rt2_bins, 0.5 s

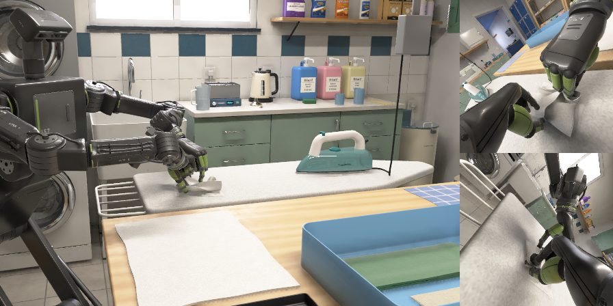R 526 86 25, 13 36 -93, -51 83 25, 0, tips 14 37 125, 17 50 125, 7 45 63, -10 43 56, -22 42 51. L 516 171 26, 21 -9 -97, -98 -5 -21, 10, tips 15 -28 124, 15 -63 125, 6 -43 74, -10 -40 66, -22 -40 59. Camera 1248 -1046 462, -44 87 -24, 89 45 1

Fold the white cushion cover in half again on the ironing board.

0 128 128 128 128 128 128 255 128 128 128 128 128 128 128 128 128 128 128 128 128 128 128 124 128 129 128 128 128 255 129 123 128 129 134 128 128 128 128 128 128 128 128 128 128
